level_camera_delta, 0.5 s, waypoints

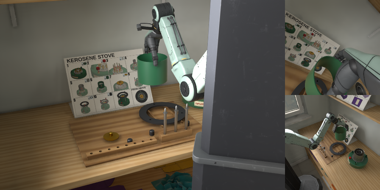R 35 436 1394, 0 100 0, -19 0 98, 115, tips 19 -21 143, 28 135 144, 5 134 146, -16 128 145. Base. Camera 721, -1 41 91, 100 2 0

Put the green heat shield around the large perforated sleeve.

R607479556500518499499t497519504i499481506m501488503r500496501 B500500500
